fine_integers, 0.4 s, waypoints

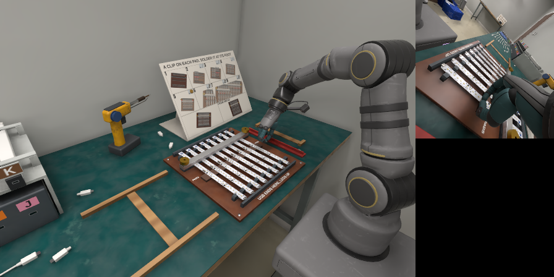R 402 -83 32, 0 0 -100, 8 100 0, 0, tips 15 33 91, 16 45 92, 6 37 55. Base. Camera 58 531 450, 62 -59 -52, -68 -73 2
40171,-8314,3228,-1273,-31357,69,0,1451,3274,9058,1567,4523,9162,554,3710,5520,0,0,0

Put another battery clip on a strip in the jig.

44564,-2584,2370,-1295,-31403,16,0,1479,3619,8903,1663,4239,8997,549,3711,5509,2,4,1
